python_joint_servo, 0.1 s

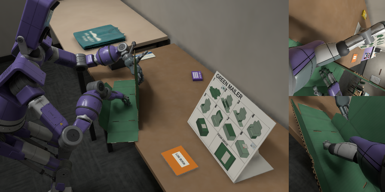R joints 70 38 -52 125 33 -78 33, 476 -52 793, 5 1 -100, 85 52 5, 22, tips 71 70 92, 21 105 124, 4 108 125, -13 107 122. L joints 74 27 -20 76 98 -76 77, 602 75 921, -18 -97 16, -56 23 80, 80, tips 123 -11 37, 21 -106 124, 4 -106 125, -11 -112 120. Torso joints 329. Base. Camera 475 -1444 1818, 9 82 -57, 99 -15 -7
right.servo_j([1.225, 0.656, -0.902, 2.180, 0.579, -1.362, 0.577])
right.gripper.move(0.022)
right.move_thumb(0.071, 0.070, 0.092)
right.move_index(0.021, 0.105, 0.124)
right.move_middle(0.004, 0.108, 0.125)
right.move_ring(-0.013, 0.107, 0.122)
left.servo_j([1.290, 0.479, -0.355, 1.321, 1.712, -1.332, 1.349])
left.gripper.move(0.080)
left.move_thumb(0.123, -0.011, 0.037)
left.move_index(0.021, -0.106, 0.124)
left.move_middle(0.004, -0.106, 0.125)
left.move_ring(-0.011, -0.112, 0.120)
torso.move(0.329)
base.move(0.000, 0.000, 0.000)

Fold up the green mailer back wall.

right.servo_j([1.164, 0.613, -0.922, 2.209, 0.399, -1.409, 0.718])
right.move_thumb(0.071, 0.069, 0.092)
right.move_middle(0.003, 0.108, 0.126)
left.servo_j([1.291, 0.478, -0.357, 1.317, 1.713, -1.334, 1.355])
left.move_thumb(0.123, -0.011, 0.038)
left.move_index(0.022, -0.105, 0.124)
left.move_ring(-0.012, -0.107, 0.122)
